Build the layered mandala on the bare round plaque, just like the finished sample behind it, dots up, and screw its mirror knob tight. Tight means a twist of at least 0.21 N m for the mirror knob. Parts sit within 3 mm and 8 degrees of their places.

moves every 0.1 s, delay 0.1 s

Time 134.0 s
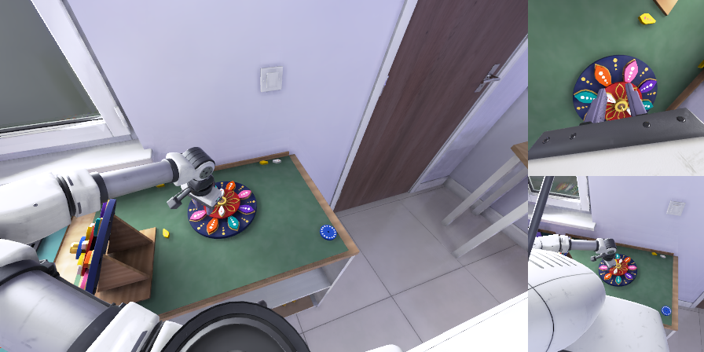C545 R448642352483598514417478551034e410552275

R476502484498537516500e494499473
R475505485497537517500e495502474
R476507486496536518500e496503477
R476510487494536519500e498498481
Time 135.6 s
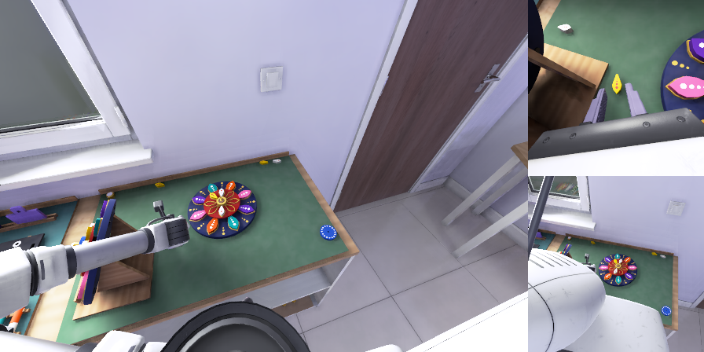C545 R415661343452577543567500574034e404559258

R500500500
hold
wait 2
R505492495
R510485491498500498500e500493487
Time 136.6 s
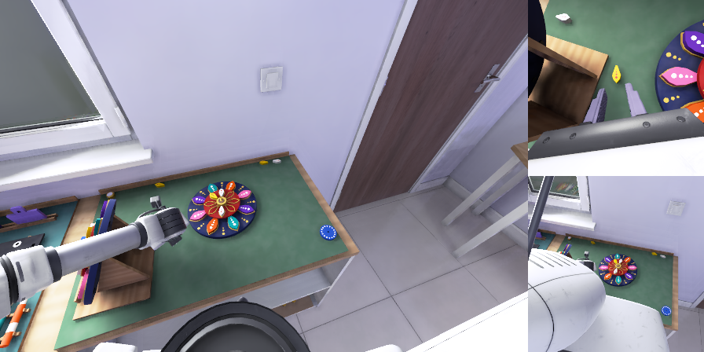C545 R419655338463587532567501575034e404557251

R517487483478501473500
R513489485484501480500
R507493490491500489500
R502497496496500495500
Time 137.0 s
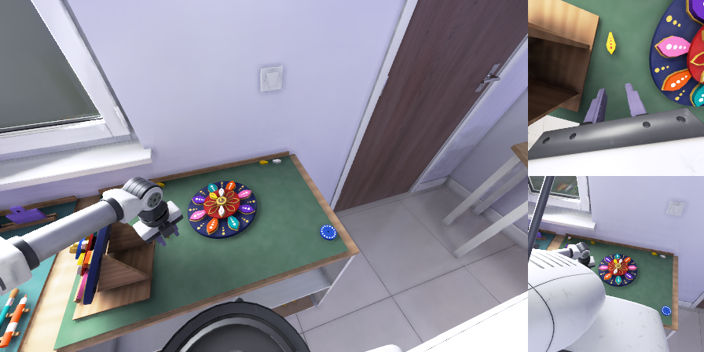C545 R425650331496600504567500574034e403559248

hold
R500501500
hold
B500499500
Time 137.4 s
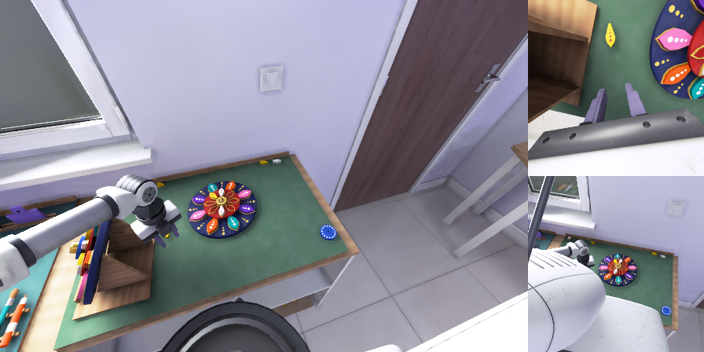C545 R426649330500600500567500574034e403559248

B502493500
B506485500
B509475500
R501500501 B512467499
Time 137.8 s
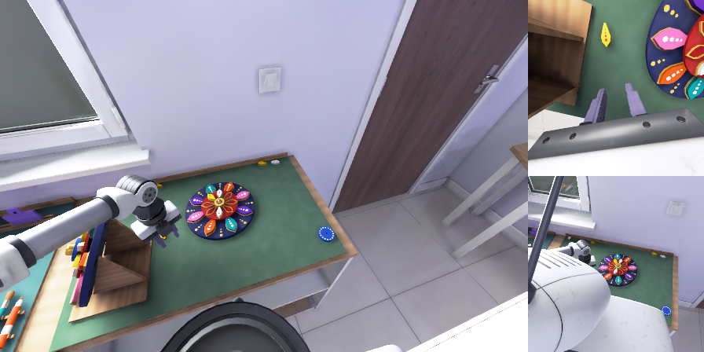C545 R426649330500600500567500574034e403559247

B513462499
B514461500
B513462500
B512465500
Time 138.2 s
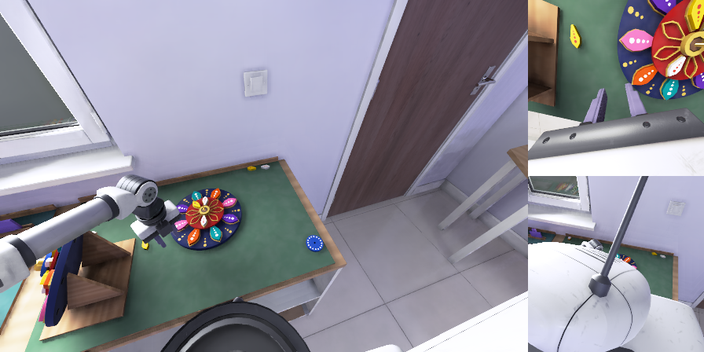C545 R426649330500600500567500574034e402559247

B510471499
B508479500
B504489500
hold
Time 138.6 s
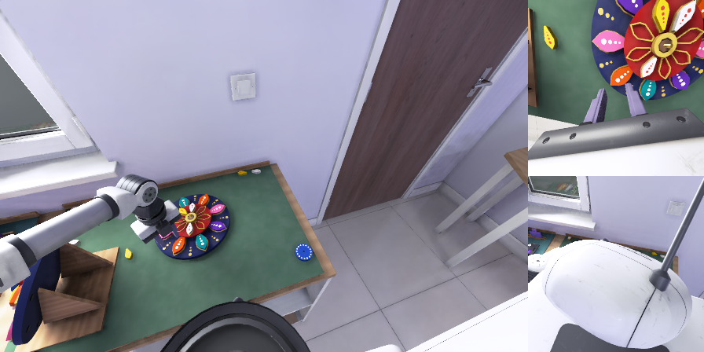C545 R426649330500600500567500574034e402559247

hold
hold
hold
hold
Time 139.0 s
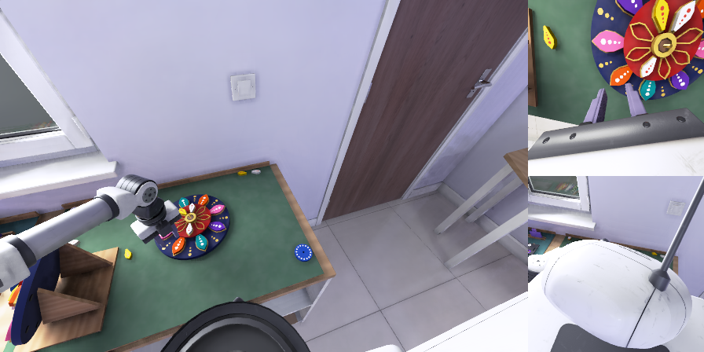C545 R426649330500600500567500574034e403559248

hold
R500498500
R498490499
R492482496502500502500
R475486487510501510500
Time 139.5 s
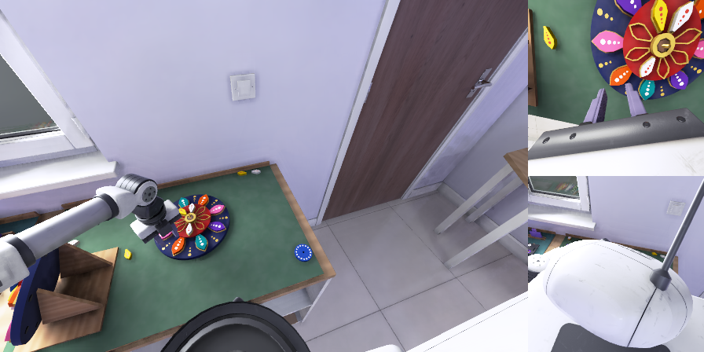C545 R426648330500600500567500574034e403558247

R457497479518502518500
R450510478523503523500e511496440
R453516482523504524500
R456522487523505524500
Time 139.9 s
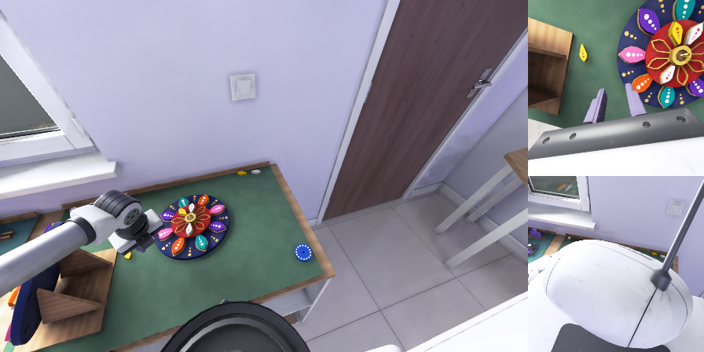C545 R412645324480596521569498573034e406554230

R456527491522504524500
R461529496519503521500
R472526503512502514500
R483520506506501507500
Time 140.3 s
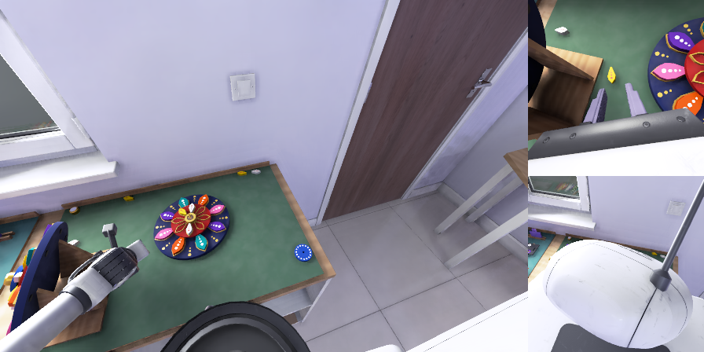C545 R395655320456575549573499568034e410572211

R490512506
R495506503
hold
hold
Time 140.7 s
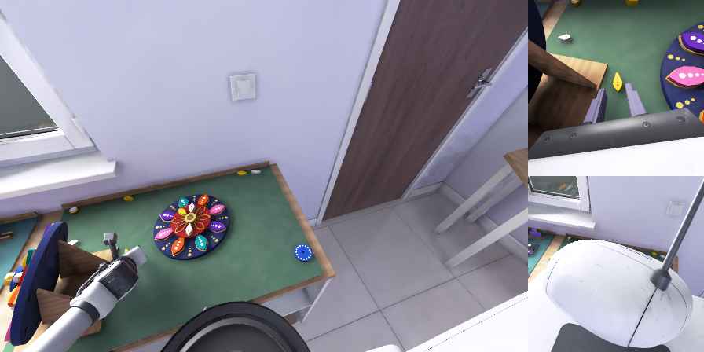C545 R390660323452570553574500567034e410581210

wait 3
R498503506500500500495
R495506511
R493509512
R493510509500501500505
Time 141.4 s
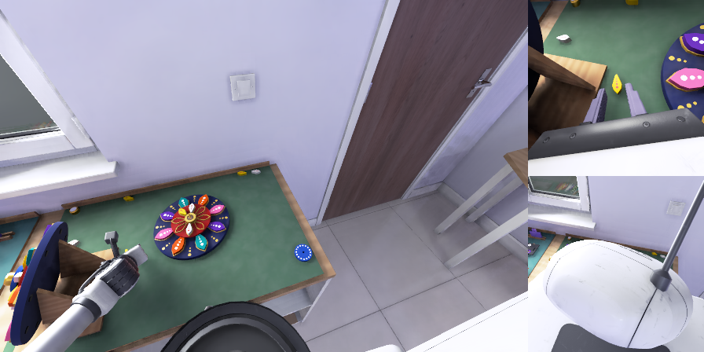C545 R389662325452570553574500567034e409582212

R493510507
R494509507
R495507506
R497504504
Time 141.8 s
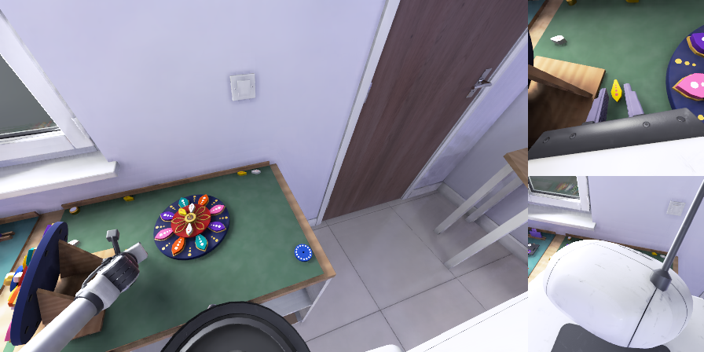C545 R387666328452570553574500567029e408585216

R499502502
hold
hold
R499500500500500500485
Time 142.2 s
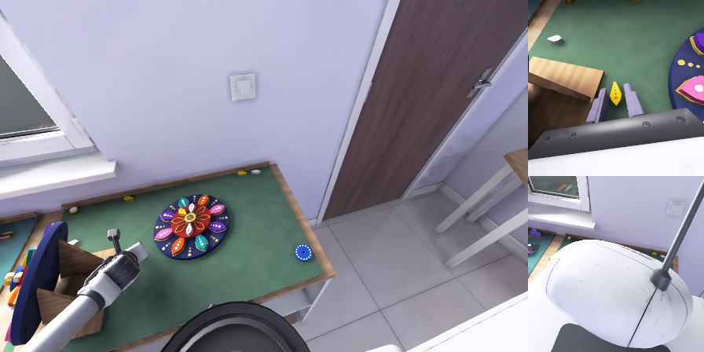C545 R386667329452570553574500567029e407586217

hold
hold
hold
hold
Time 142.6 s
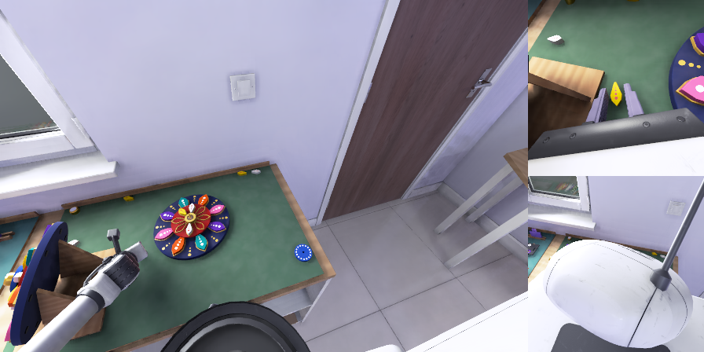C545 R386667329452570553574500567024e407586217

hold
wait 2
R510498506
R519497512
R523499515
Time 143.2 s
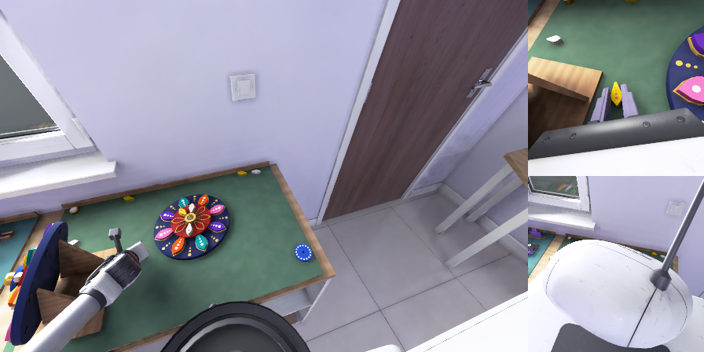C545 R388666330452570553575500567019e407586217

R518502512500500500515
R511503507500500500510
hold
hold
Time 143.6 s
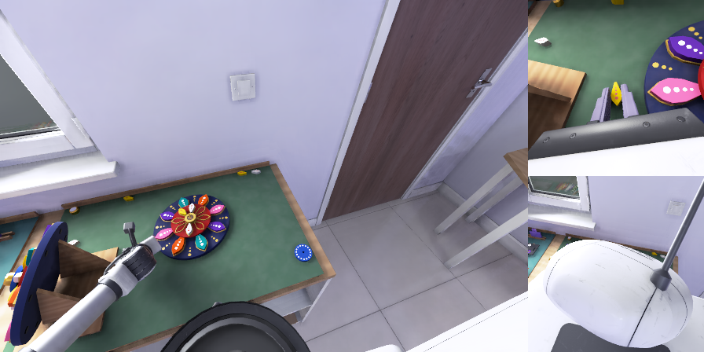C545 R394667334452570553574500567019e406589222

R500500500
hold
R501499500
R505493495e502498493
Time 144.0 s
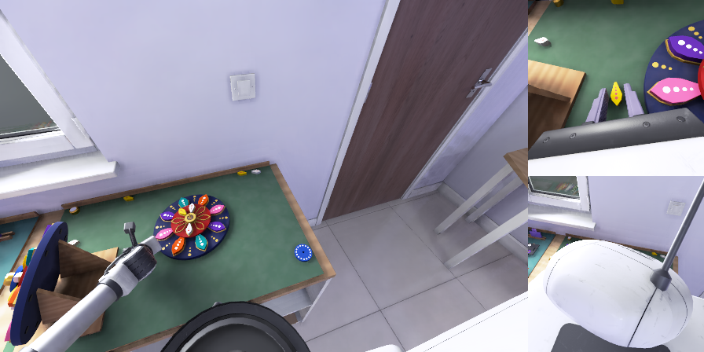C545 R394667334452570553574500567029e406589222

R510486489498500499507e502490490
R516480482490501492500e497458500
R519478479481503484500
R515478486476503480500e495426528
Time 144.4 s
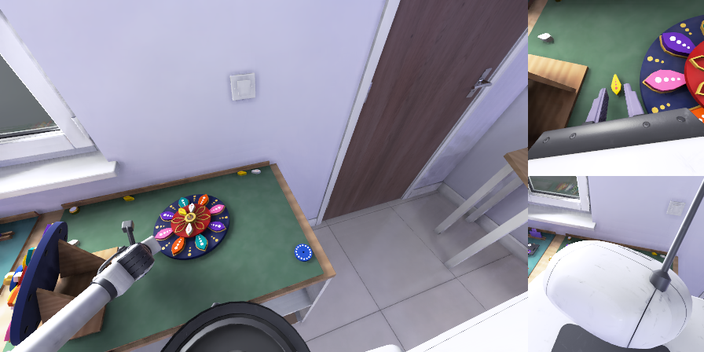C545 R399661329457577548575501566029e406583220

R507481495475503480500e496459528
R500486503475503479500e494490530
R492493511475503477500e492504543
R487499518477503478500e491511555
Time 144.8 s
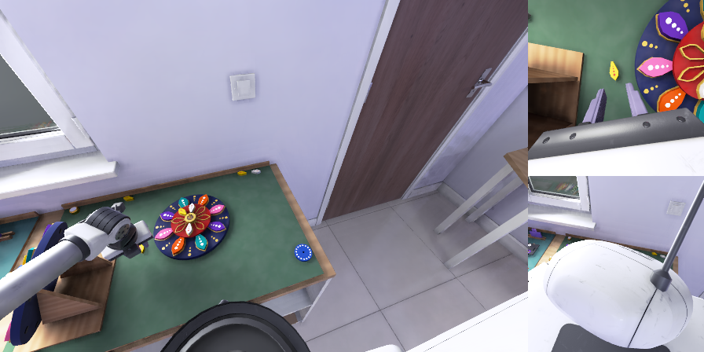C545 R400655327482597518578502562036e404564230

R488506518485502485500e494512544
R492511512493501493500
R496511504
R498505502
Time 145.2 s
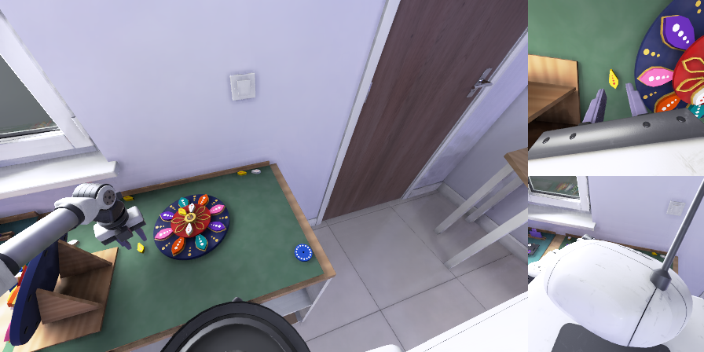C545 R396657332500600500580500560036e402569247

hold
R500501500
hold
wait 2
R499511498500500500494
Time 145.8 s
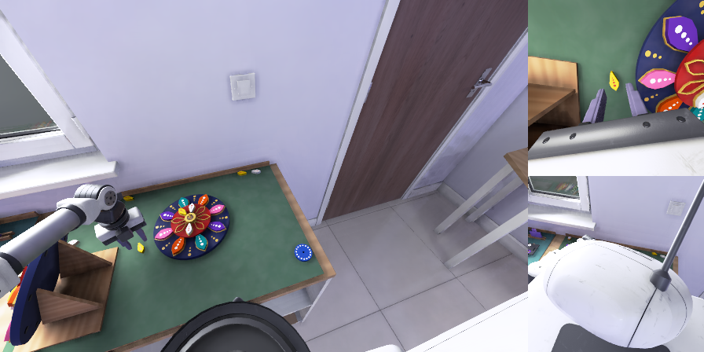C545 R396658333500600500580500560036e402570247

R498522497
R499525497
R499518499500500500504
R500511500
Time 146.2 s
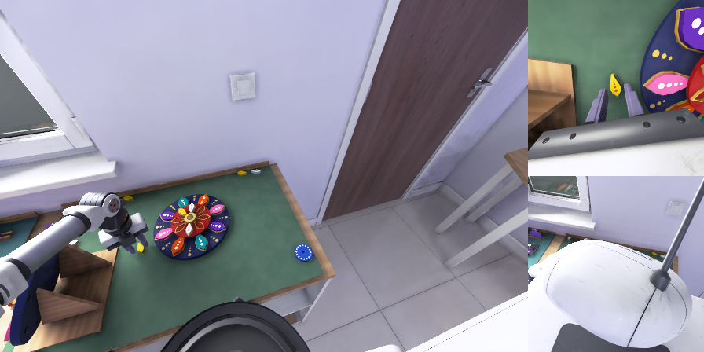C545 R396666332500600500580500560030e402573248

R499507500
hold
hold
hold
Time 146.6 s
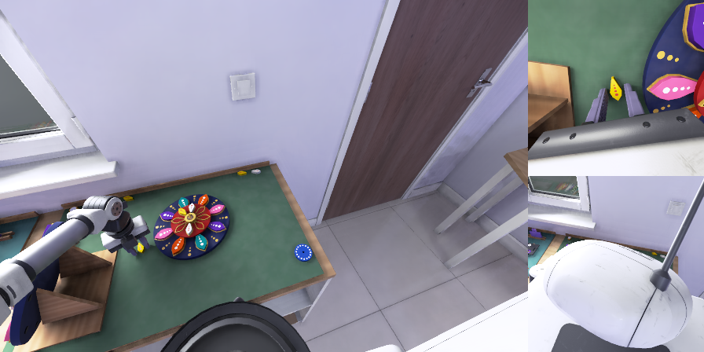C545 R395668332500600500580500560030e401575248

R500500500500500500479
hold
hold
hold
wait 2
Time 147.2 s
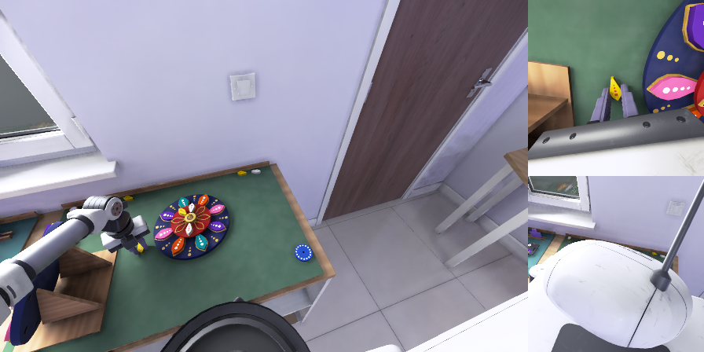C545 R395668332500600500580500560019e401575248

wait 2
R501488500
R503475501
R513461505500497500500
R527458510500494500500
R545468517500491500500
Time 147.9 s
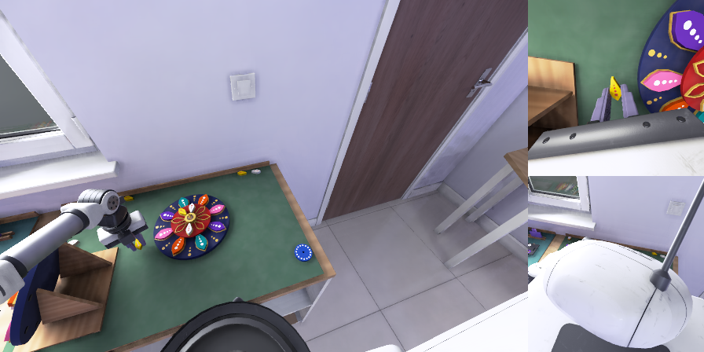C545 R397660332500600500579500561019e402570247

R557484522500489499500
R564496524500488499500
R565499524500489499500
R563501523500490500500
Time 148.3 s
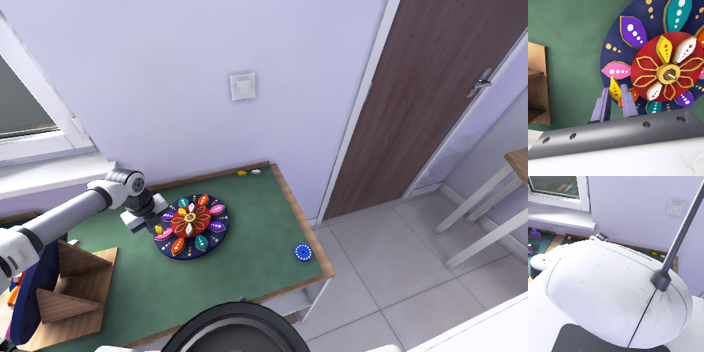C545 R417651340500600500570500572019e403564255

R558502522500492500500
R543507516500494499500
R526511510
R511511504
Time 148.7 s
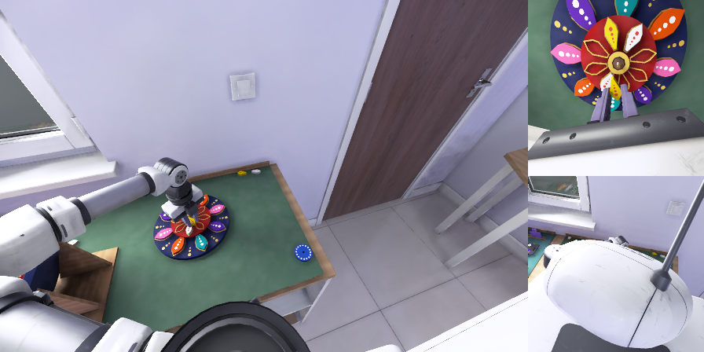C545 R440652348500600500561500579019e405564270

R503507501
hold
hold
hold
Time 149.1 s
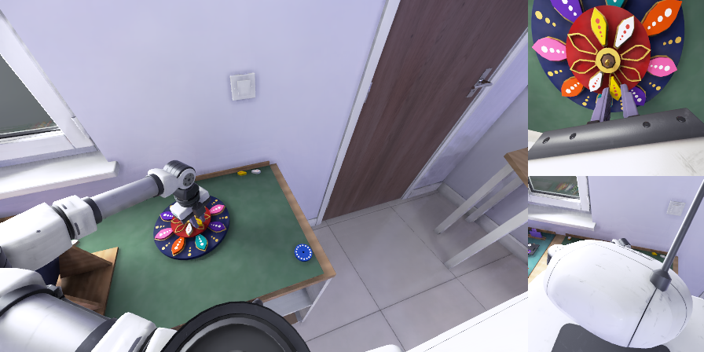C545 R443655349501600500560500580019e405566272

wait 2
R500502500
R499505500500500501500
R499507500
R500507500
R500505500
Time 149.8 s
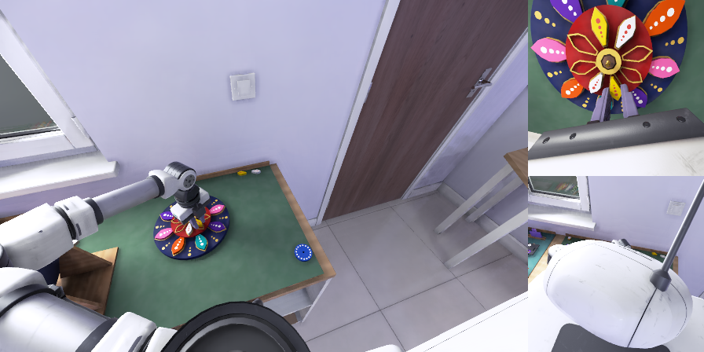C545 R443657349500600500560500580019e405566273

R500504500
R500504500
R500504499
hold
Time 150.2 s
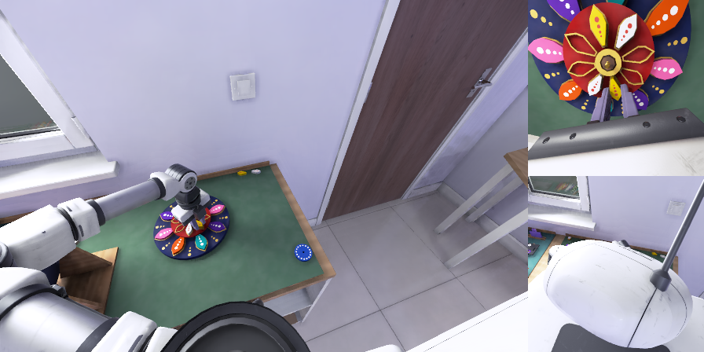C545 R443659349500600500560500580019e405567273

hold
hold
R500500501500500500514
R500500501500500500505
hold
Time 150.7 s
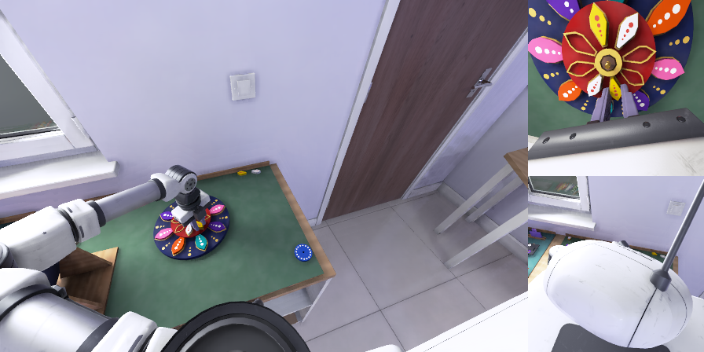C545 R443659348500600500560500580019e405568273

hold
hold
hold
hold
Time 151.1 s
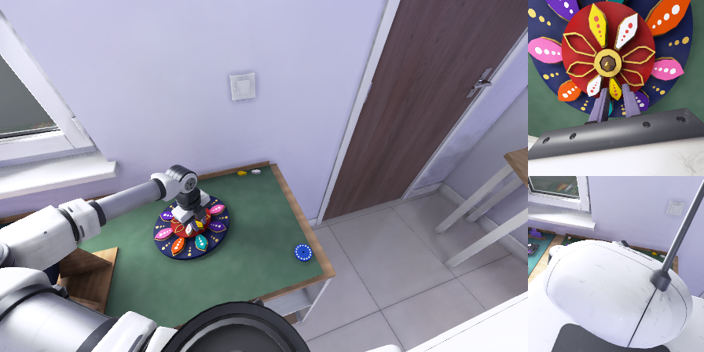C545 R443659349500600500560500580024e405568273

hold
R502488502
R506477508500502500532
R517476526502507500500
R528484545503512500500
R537493559505518500500
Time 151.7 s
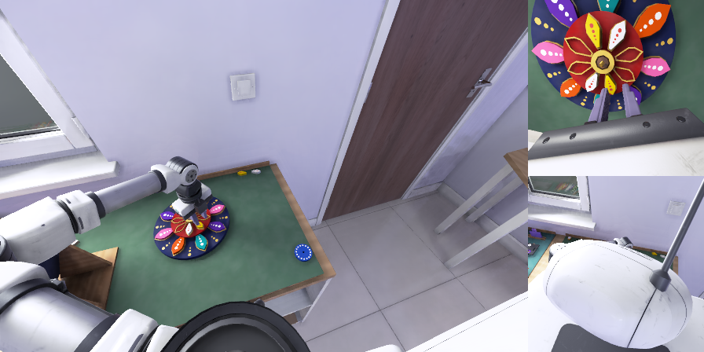C545 R445653353500600501563500578030e407565276

R540497564506521501500
R540499564507524502500
R540499564508525503500
R540500564508526504500
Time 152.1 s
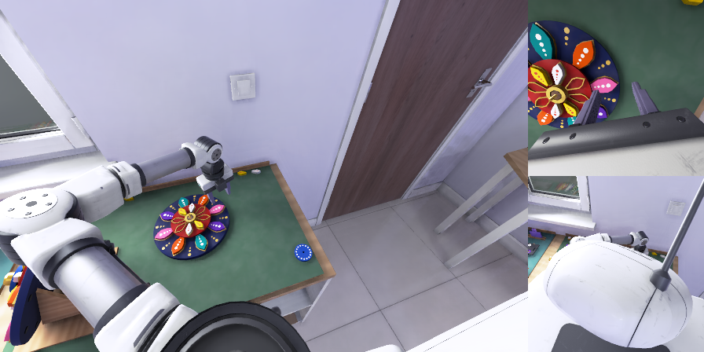C545 R460651377500600508582496557056e416568297

R540500565508526504500
R540500565508525504500
R539501564508523505500
R537506561507520505500
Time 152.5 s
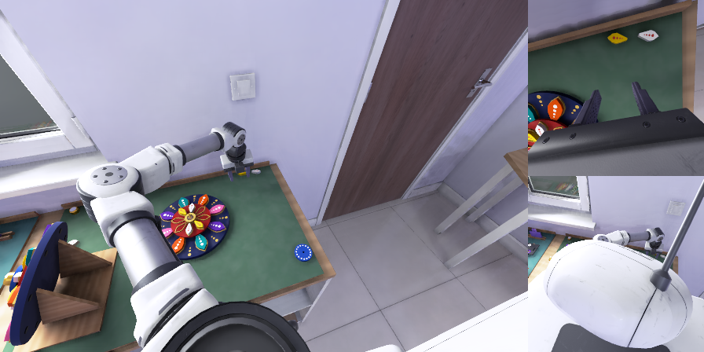C545 R476651402500598518597496525056e432573316

R533512556505516504500
R521519541504511503500
R510523524
R500518510
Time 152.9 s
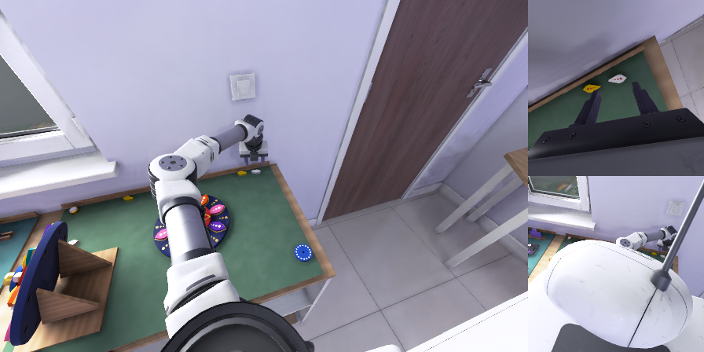C545 R489655423500597524600500502056e452579329

R499510504
R499503502
hold
hold
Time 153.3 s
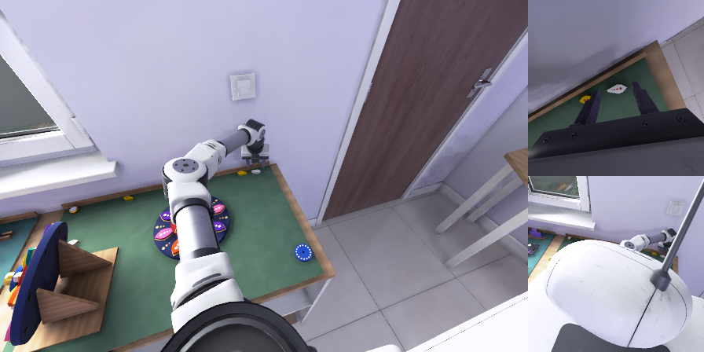C545 R490660426499597525600501501056e455583331

hold
hold
R500504499500502500495
R500509498500503499500
R499514500
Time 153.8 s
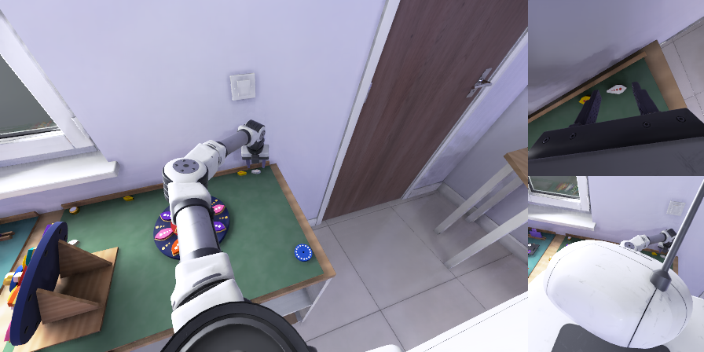C545 R490661426500597526600501499056e455583331

R499514502500501500506
R500514504
R501513503
R500511503
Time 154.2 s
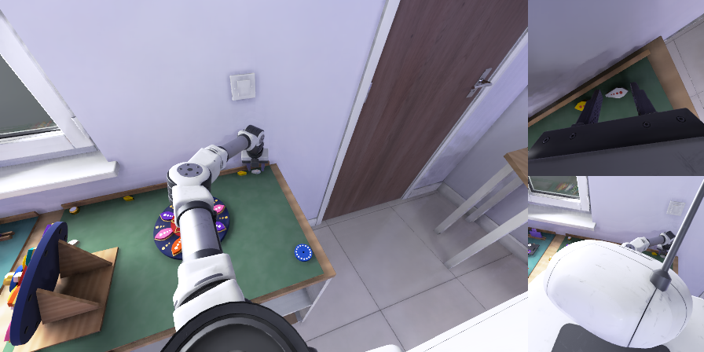C545 R490666427500597525600500498051e456586331

R499506502
R500503501
hold
hold
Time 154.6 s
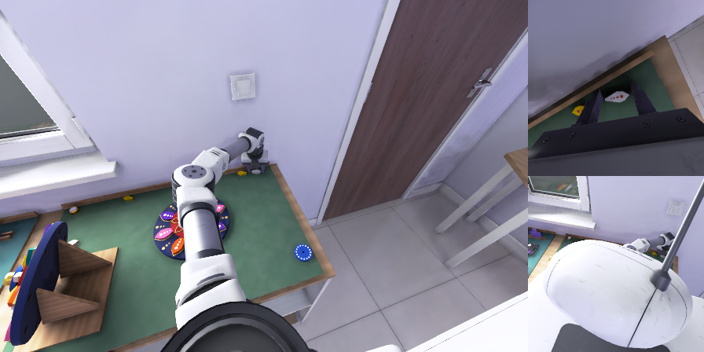C545 R490669428500597525600500498051e458588331

R500500500500500500485
hold
hold
hold
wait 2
